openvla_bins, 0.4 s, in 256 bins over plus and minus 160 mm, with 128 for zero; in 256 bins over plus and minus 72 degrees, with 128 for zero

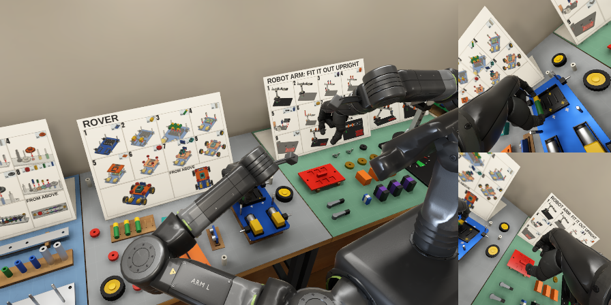R 268 -47 861, -1 77 64, -38 -59 71, 18, tips 15 24 124, 15 70 125, 7 43 74, -10 40 66, -21 39 59. L 38 113 912, -1 77 64, 38 60 -71, 29, tips 15 -17 124, 15 -76 125, 6 -45 62, -10 -43 56, -22 -42 51. Base. Camera 758, 0 -77 -64

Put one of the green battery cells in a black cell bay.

128 128 128 128 128 128 49 128 128 128 128 128 128 128 128 128 128 128 128 128 128 128 127 129 131 129 128 129 36 128 128 128 128 128 128 128 128 128 128 128 128 128 128 128 128 128 128
